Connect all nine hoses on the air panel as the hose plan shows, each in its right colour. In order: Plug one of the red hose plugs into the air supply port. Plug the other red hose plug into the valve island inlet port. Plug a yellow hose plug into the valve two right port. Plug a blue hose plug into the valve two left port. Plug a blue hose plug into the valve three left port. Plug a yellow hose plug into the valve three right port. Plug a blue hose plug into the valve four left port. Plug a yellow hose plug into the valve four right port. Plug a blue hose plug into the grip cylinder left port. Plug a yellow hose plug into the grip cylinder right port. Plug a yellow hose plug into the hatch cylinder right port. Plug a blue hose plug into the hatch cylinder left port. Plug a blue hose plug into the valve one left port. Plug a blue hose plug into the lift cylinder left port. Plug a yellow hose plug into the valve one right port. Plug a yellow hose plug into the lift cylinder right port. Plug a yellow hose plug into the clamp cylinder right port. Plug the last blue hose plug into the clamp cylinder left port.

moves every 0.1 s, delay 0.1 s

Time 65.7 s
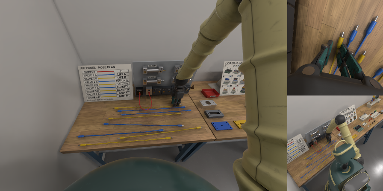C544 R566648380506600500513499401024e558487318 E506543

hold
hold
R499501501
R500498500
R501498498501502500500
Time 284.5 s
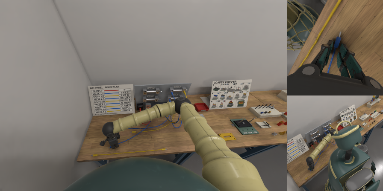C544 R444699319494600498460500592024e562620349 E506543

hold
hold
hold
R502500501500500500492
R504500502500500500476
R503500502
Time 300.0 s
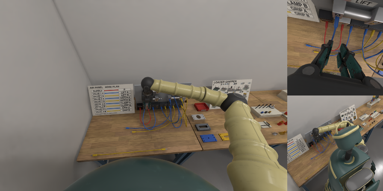C544 R507649373500600510600501492024e622600334 E506543

R512502462497517500500e514507489
R511503463498517500500
R511504465498517500500e512509489
R511505467499516500500
R512508469499516500500e512510489
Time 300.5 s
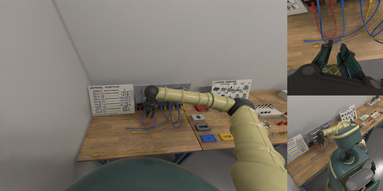C544 R513651352502600506592501462024e630605328 E506543

R511510469499517500500
R511512469499517500500e512496491
R510512470499516500500
R510514471499516500500
R511517473499517500500
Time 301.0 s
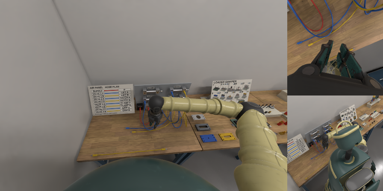C544 R519656336503600505576501435024e637606323 E506543

R511517475500516499500
R510518475500516499500
R509519476500517500500e509517485
R508520478499517500500
R508520481499516500500
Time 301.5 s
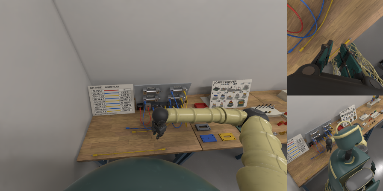C544 R525666322505600504552501414024e642613316 E506543

R507521483500516500500e507518486
R506523485500516500500
R506525486500516500500e505521484
R505523489500514500500e504527481
R503520492500512500500e502538474
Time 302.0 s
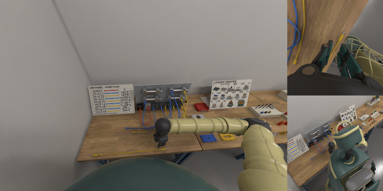C544 R529678312506600501523500403024e646623308 E506543

R502516495500509500500e499542471
R501513496500507500500e498539472
R501509497e498527481
R500503499501502500500
hold
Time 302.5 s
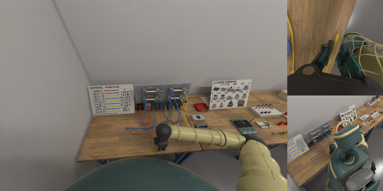C544 R530687309506600500507499400024e645642294 E506543

hold
R500503500
R501507500
R502511500
R501513501500501500500
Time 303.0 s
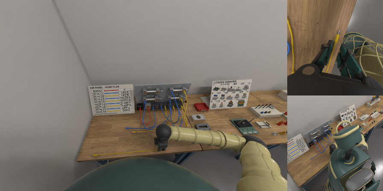C544 R530688310506600501506500400024e646642294 E506543

R501515501e500506493
R501515500500501500500
R500511499
R499506499
R499502500
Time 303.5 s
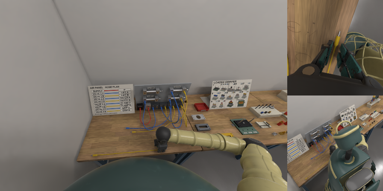C544 R531695310506600500505500400024e646644291 E506543

hold
hold
R500501500
R500503500
R500505500
R500505501
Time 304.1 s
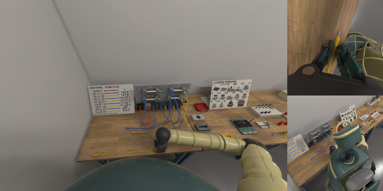C544 R531697310505600500505500400024e646645290 E506543

R500504501
R499503500
R499503499
R499503499
R500502500
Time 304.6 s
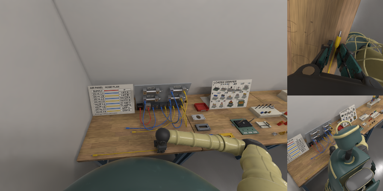C544 R531699310506600500505500400024e646645290 E506543

hold
hold
hold
R499500500500500500492
hold
hold
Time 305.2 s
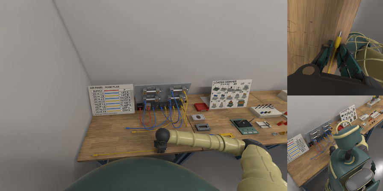C544 R531700310506600500505500400017e646645290 E506543

hold
R500500499500500500484
hold
hold
R499501500
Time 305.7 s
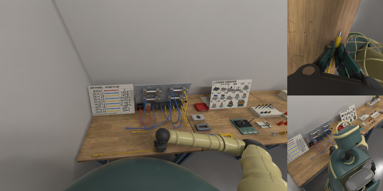C544 R531700310506600500505500400012e646645290 E506543

hold
hold
hold
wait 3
R499490502e500499501
R499481504500499500500
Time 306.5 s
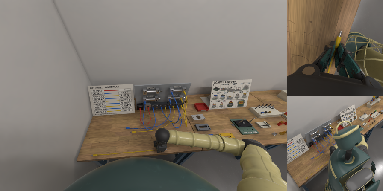C544 R531700310506600500505500400012e646645290 E506543

R501479506500496499500
R503481509500491499500
R506484511500486499500e504486507
R509487512500483498500
R511490513501482498500
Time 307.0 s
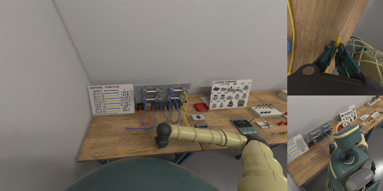C544 R533689314507600502521500402012e647640294 E506543

R511492514500482499500
R510493515500482499500e508484501
R510493516501482498500
R506494517501482499500
R503494519500482499500e503487506
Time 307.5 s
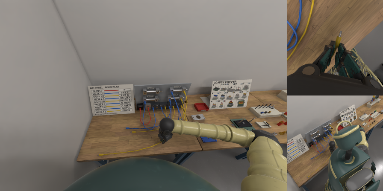C544 R538685322508599506553500415012e651630296 E506543

R501494520500482499500
R500493521500482500500
R500494522500482500500e501489506
R500495523500482500500
R499496524501482500500
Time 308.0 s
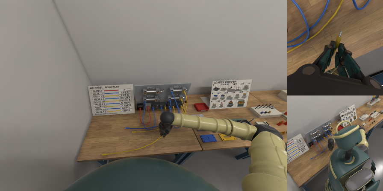C544 R539682334507599508579499439012e652623300 E506543

R499495526501481501500e500489507
R500496527500481500500
R500496528500482500500e497491507
R499497530500483500500
R498500532501483500500e494493509
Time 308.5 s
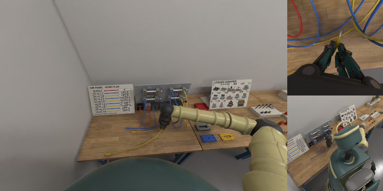C544 R539680349503599510595500469012e651618304 E506543

R496503535501484500500
R494504539501486500500e489498514
R492505542502487500500
R491507543502488500500e484501517
R492506539502490500500
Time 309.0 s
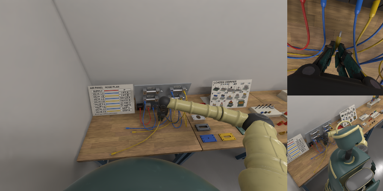C544 R536682370501599511600500497012e645615311 E506543

R494504533501492500500
R497501525e491499508
R498500517
R499500509
R500499504501500500500
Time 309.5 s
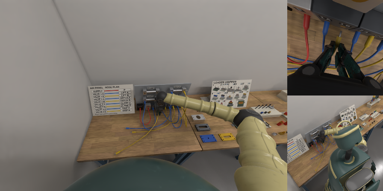C544 R534684384499599512600500507012e639615318 E506543

hold
hold
R500500500
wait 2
R500500501
R500500502
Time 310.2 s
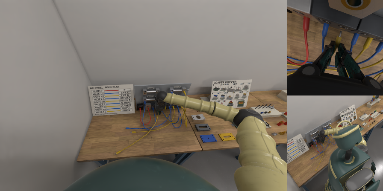C544 R534684385499599513600500507012e639614318 E506543

R499500503
R499499502
R499499502
R500499502
R500500502
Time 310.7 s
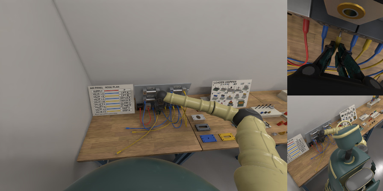C544 R534684386499599513600500507012e638614319 E506543

R499500502
R499500502
R499500502
R500500503
R500500503
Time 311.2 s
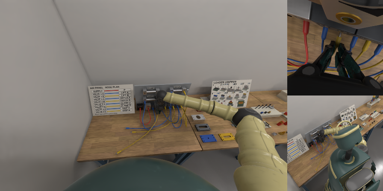C544 R534684387499599513600500507012e638614319 E506543

hold
hold
R500500502
Re499504500
R499501503500500500500
R499501504
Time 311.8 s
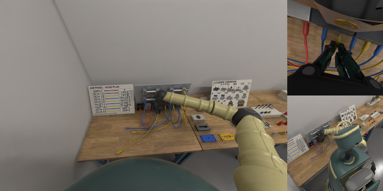C544 R534683388499599513600500507012e638614320 E506543

hold
R500501503
R500501503
R500501504
R499501505
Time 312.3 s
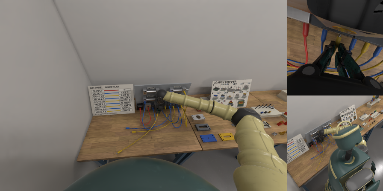C544 R534683389499599512600500507012e637614320 E506543

hold
R499501505
R500501506
R500501506
R500501507
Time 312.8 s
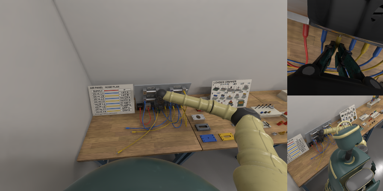C544 R534683389499599512600500507012e637614321 E506543

hold
R500501508
hold
hold
R500501506
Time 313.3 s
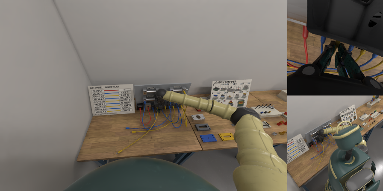C544 R534683390499599512600500507012e636614321 E506543

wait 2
R500501502
R500501499
R500501498
R500501497
R500501496
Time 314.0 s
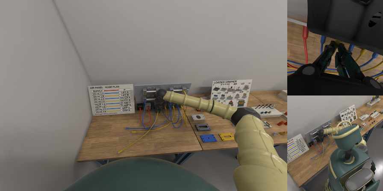C544 R534683390499599513600500507012e637613320 E506543

hold
hold
R500500499499500500514
R500501501499500500512
R499500502
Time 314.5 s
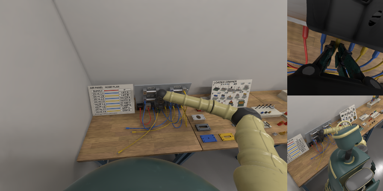C544 R534683390499599513600500507017e637613320 E506543

Re498503500
hold
hold
R500499499
R500497498
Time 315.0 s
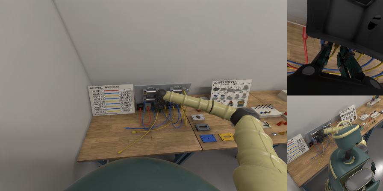C544 R534684390499599512600500507024e636614320 E506543

R500492497
R500486495
R501480492e505493498
R501478491
R500486494
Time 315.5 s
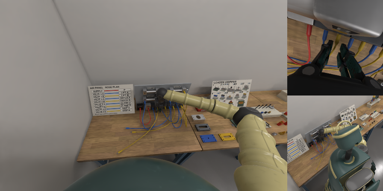C544 R534678388499599513600500507024e638612320 E506543

hold
hold
hold
R501497489499497500500
R502495477499494500500e510498492
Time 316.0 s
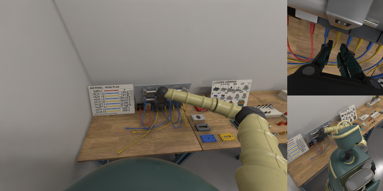C544 R534675386499599512600500507024e639610319 E506543

R502493467499491499500
R502493460498489499500e513497488
R501492457497488499500
R498494457496487500500e511497489
R497496460497486500500
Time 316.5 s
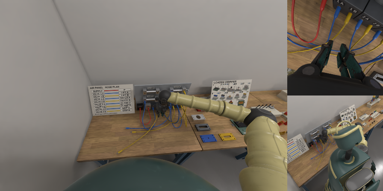C544 R535671368498600510597500524024e646608314 E506543

R497498464497485499500e507500494
R495499469498484499500
R492500472499483500500
R488500473499483500500e498501501
R486501474499483500500
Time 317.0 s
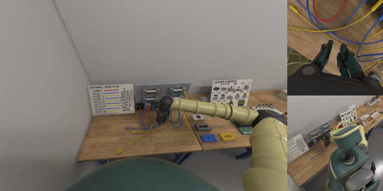C544 R533669349497600506586500551024e649606310 E506543

R483501477500483500500
R482501479500483500500e490503509
R481502480499484500500
R479502480499483500500
R477501482500483500500e483505515
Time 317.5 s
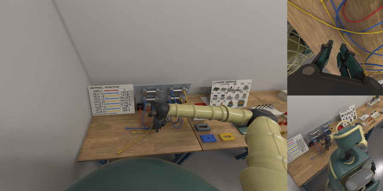C544 R524671337495600504566500575024e645608314 E506543

R476502483500483500500
R475503483500484500500
R474502484500484500500e477505518
R473503485500483500500
R473503486499483500500
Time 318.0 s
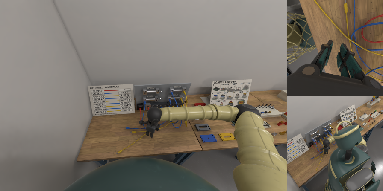C544 R511672328495600503539500592024e634610324 E506543

R474503486499483500500e475504516
R475503487500483500500
R474504487500484501500e474505515
R473505488500484501500
R471507488500483500500e468507516
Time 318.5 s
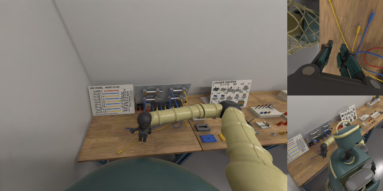C544 R497674320494600500507500600024e619613333 E506543

R469509488500483500500
R467512488500483500500e463508514
R466512490500483500500
R465513491500483500500e460508513
R464513493500484501500
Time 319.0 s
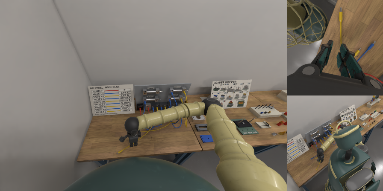C544 R479680314495600498475500597024e599616342 E506543

R467513494500486501500e464507508
R471512495500487501500
R478509495500490500500e476505504
R485505497500493500500
R493503499
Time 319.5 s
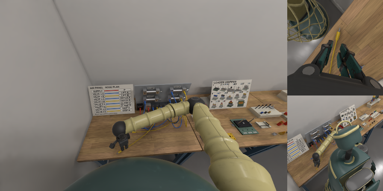C544 R463686311495600497451501587024e581619347 E506543

hold
hold
hold
R499503499
R499507499
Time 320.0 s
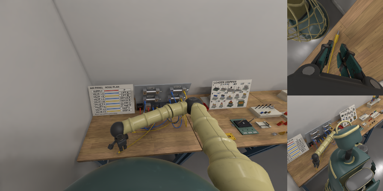C544 R461687311495600496449500586024e579619347 E506543

R500511499e501507498
R500513499
R500514499
R500514500e501509497
R500511500501499500500
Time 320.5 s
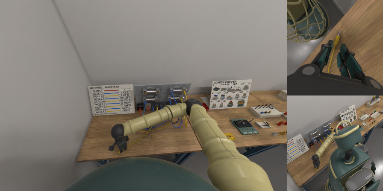C544 R461693310495600496449500586024e578622346 E506543

R500507500
hold
hold
hold
R500501500
R500503500
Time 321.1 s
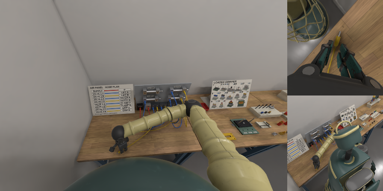C544 R461696310495600497448500585024e578624345 E506543

R500505500
R500505499
R500504499
R500503500
R500503500e502505497
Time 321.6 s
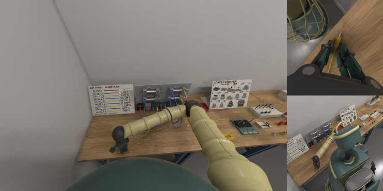C544 R461698310495600497448500585024e578624345 E506543

R500503500
R499503500
hold
R500500500
hold
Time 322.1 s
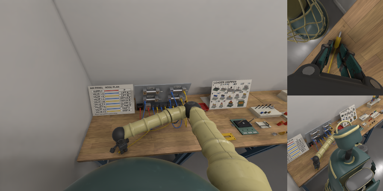C544 R461700310495600497448500585024e578626344 E506543

hold
R501500501500500500492
R502501503500500500476
R502501502
hold
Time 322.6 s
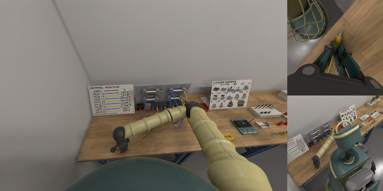C544 R462700311495600497448500585012e579626344 E506543

hold
hold
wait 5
R500492500
R501482501500501500500e502492503
R501473501499504501500
